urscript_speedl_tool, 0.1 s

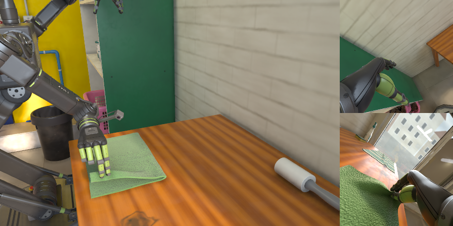R -193 422 647, 19 85 -49, 31 -53 -79, 0, tips 15 37 126, 25 51 126, 7 53 127, -10 42 57, -22 41 52. L -280 8 1319, 0 100 0, -93 0 -37, 96, tips 15 12 123, 21 -106 124, 4 -106 125, -13 -107 122, -28 -104 102. Camera 469, -1 36 93, 100 2 0

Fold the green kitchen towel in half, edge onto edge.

speedl(in_tool([-0.004, 0.001, -0.006, -0.62, 0.00, -0.01]), a=5) # right
rq_move(255) # right
set_thumb([0.000, 0.000, 0.000]) # right
set_index([0.000, 0.000, 0.000]) # right
set_middle([0.000, 0.000, 0.000]) # right
set_ring([0.000, 0.000, 0.000]) # right
set_little([0.000, 0.000, 0.000]) # right
speedl(in_tool([0.000, 0.000, 0.000, 0.00, 0.00, 0.00]), a=5) # left
rq_move(0) # left
set_thumb([0.000, 0.000, 0.000]) # left
set_index([0.000, 0.000, 0.000]) # left
set_middle([0.000, 0.000, 0.000]) # left
set_ring([0.000, 0.000, 0.000]) # left
set_little([0.000, 0.000, 0.000]) # left
